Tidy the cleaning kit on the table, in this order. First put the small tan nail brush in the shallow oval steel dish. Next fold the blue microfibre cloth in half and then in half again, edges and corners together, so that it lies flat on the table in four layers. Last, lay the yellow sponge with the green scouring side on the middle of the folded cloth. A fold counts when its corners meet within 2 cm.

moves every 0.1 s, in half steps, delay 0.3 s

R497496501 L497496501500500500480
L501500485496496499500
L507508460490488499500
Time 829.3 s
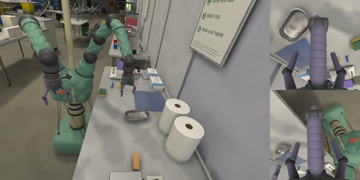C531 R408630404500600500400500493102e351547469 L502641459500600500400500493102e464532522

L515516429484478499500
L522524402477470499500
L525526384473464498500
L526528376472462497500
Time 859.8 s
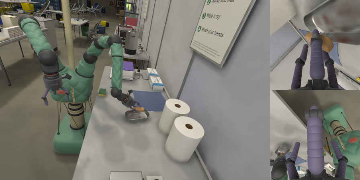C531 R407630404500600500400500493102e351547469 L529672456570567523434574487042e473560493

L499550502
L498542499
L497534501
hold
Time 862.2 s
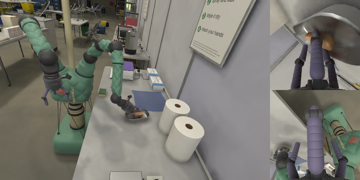C531 R407630404500600500400500493102e351547469 L530684456570567523434574487056e476569489

L497484501
L494464500
L490442499
L484428497
L480420496
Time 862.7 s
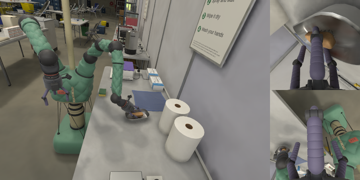C531 R408630404500600500400500493102e351547469 L529682456570567523434574487056e475568489

L478416495
L480422498
L482434496
L488456498
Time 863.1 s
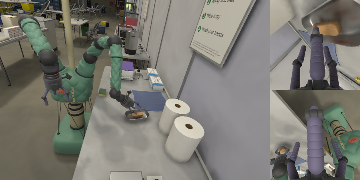C531 R407630404500600500400500493102e351547469 L527670455570567523434574487056e472559493

hold
L495490503
hold
hold
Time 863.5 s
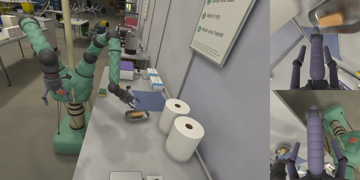C531 R407630404500600500400500493102e351547469 L524661454570567523434574487056e469553496

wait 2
L501498504490506505484
L503500509479512512500
L507502517467518519500
L506504521458524524500
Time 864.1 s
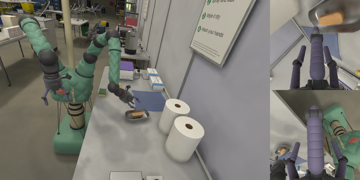C531 R407630404500600500400500493102e351547469 L524661454570568522433573487056e469553496

L505506525453526527500
L505506525451528528500
L504506527452530531500
L505508531453532533500
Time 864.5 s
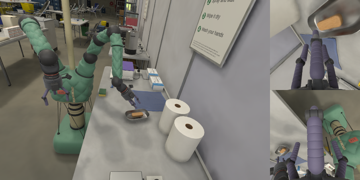C531 R407630404500600500400500493102e351547469 L526663457563578498423561481040e470546510

L504514539460532539500
L505520550469534543500e486538563
L507526555489530539500e517530531
L508530553506528533500e549518504
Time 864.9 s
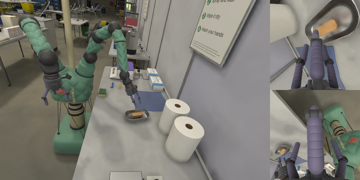C531 R407630404500600500400500493102e351548469 L527665463540583462409537483040e468544524

L510534547520522528500e566506486
L508536547530518523500
L507530542536514518500
L505528542542514514500
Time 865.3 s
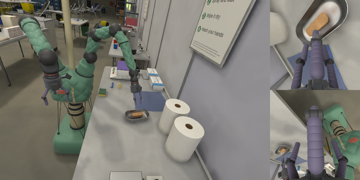C531 R407630404500600500400500493102e351548469 L529670470519589459402519497040e472548528

L509530543546514513500
L510532545546514513500
L512526540541512511500
L509516530531508508500
